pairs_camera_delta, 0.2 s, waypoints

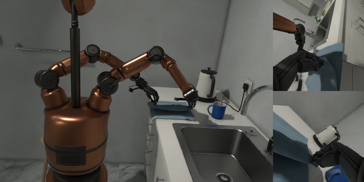R 347 94 1559, 7 74 66, 39 -63 67, 1, tips 14 30 105, 18 44 106, 4 43 106, -10 38 102. L 108 76 1568, 23 89 40, -81 -5 58, 0, tips 18 -47 102, 21 -57 106, 4 -47 103, -10 -48 102. Camera 1590, 7 -93 -35

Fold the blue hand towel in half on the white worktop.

R: position x=+2 y=+30 z=-14 rotation rx=+1.3 ry=-0.1 rz=-0.7 grip=-1 thumb thumb_x=+4 thumb_y=+39 thumb_z=-23 index index_x=-3 index_y=-23 index_z=-12 middle middle_x=+0 middle_y=-12 middle_z=-7 ring ring_x=+0 ring_y=+0 ring_z=+0 | L: position x=-3 y=+30 z=-13 rotation rx=+0.6 ry=+2.8 rz=+3.4 thumb thumb_x=-1 thumb_y=-26 thumb_z=-18 index index_x=-4 index_y=+23 index_z=-9 middle middle_x=+0 middle_y=+5 middle_z=-3
